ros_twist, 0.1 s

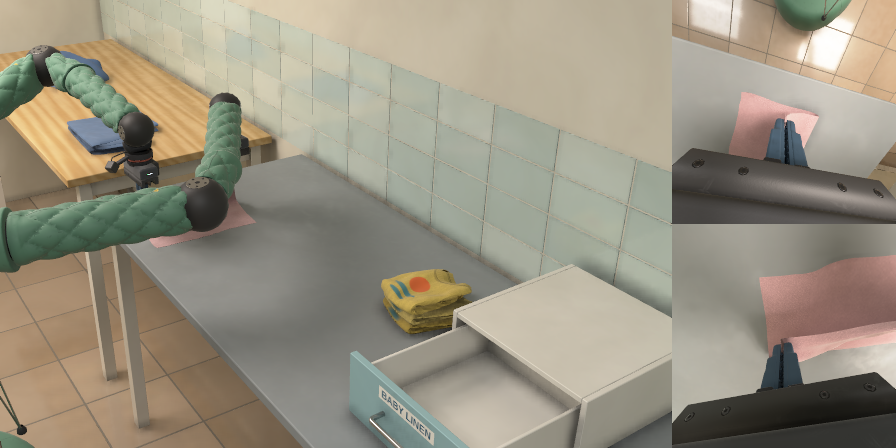R 869 -48 97, 0 0 -100, -100 -1 0, 2. L 614 -45 91, -1 0 -100, 0 100 0, 2. Base. Camera -136 -1909 1020, 53 72 -45, 81 -59 1

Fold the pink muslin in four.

right_twist: {linear: {x: 0.002, y: -0.068, z: -0.049}, angular: {x: 0.01, y: -0.02, z: 0.02}}
right_gripper: {position: 0.004}
left_twist: {linear: {x: 0.000, y: -0.065, z: -0.050}, angular: {x: 0.00, y: 0.00, z: 0.00}}
left_gripper: {position: 0.002}
cmd_vel: {linear: {x: 0.000, y: 0.000}, angular: {z: 0.00}}
